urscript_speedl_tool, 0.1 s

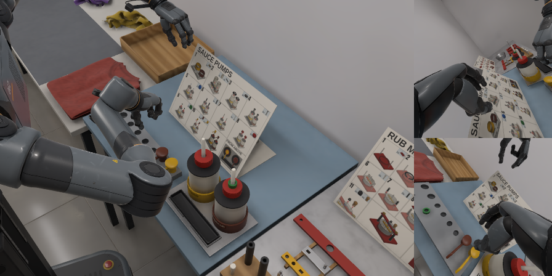R -190 877 882, 0 100 -1, 52 1 85, 40, tips 17 19 123, 26 75 125, 6 75 124, -13 40 66. L -92 766 1135, 28 93 -24, -71 37 60, 40, tips 16 -18 124, 26 -75 125, 6 -75 125, -13 -40 67. Base. Camera 1967, 0 74 68, 100 0 0

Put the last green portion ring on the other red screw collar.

speedl(in_tool([0.183, 0.048, 0.094, -0.05, 0.02, -0.22]), a=5) # right
rq_move(151) # right
set_thumb([0.000, 0.000, 0.000]) # right
set_index([0.000, 0.000, 0.000]) # right
set_middle([0.000, 0.000, 0.000]) # right
set_ring([0.000, 0.000, 0.000]) # right
speedl(in_tool([0.000, 0.000, 0.000, 0.00, 0.00, 0.00]), a=5) # left
rq_move(148) # left
set_thumb([0.000, 0.000, 0.000]) # left
set_index([0.000, 0.000, 0.000]) # left
set_middle([0.000, 0.000, 0.000]) # left
set_ring([0.000, 0.000, 0.000]) # left
set_base([0.000, 0.000, 0.00])
